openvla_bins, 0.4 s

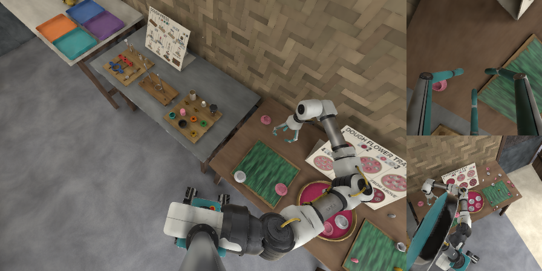R 471 -5 1078, -1 40 92, -55 77 -34, 61, tips 0 -37 200, 32 18 199, -32 19 199. Base. Camera 1078, -1 -39 -92

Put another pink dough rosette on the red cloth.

103 64 156 128 128 128 89 128 128 128 128 128 128 128 128 128 128 128 128
